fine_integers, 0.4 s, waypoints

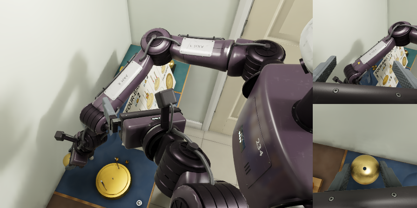R 673 -87 158, 58 3 -82, 5 -100 0, 56. L 401 -45 592, 42 -83 -36, -90 -34 -27, 110. Base. Camera 347 255 1017, 2 -57 -82, -100 -3 0
67312,-8708,15788,-29775,-672,-9474,5596,40146,-4465,59230,17395,-14667,14359,11000,0,0,0

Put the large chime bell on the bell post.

63228,-17993,26871,-29172,-591,-11242,4921,40151,-4538,59235,17410,-14673,14356,11000,-2,2,1
